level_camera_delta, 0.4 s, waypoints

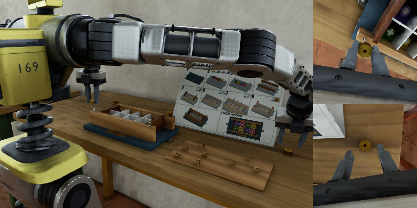R 439 342 710, 14 94 32, 92 0 -39, 48. L -263 269 949, 0 100 0, 94 0 -33, 26. Base. Camera 1233, 0 29 96, 100 0 0

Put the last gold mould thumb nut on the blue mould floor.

R505534512500501500500 L500528500500500500490 B500500500
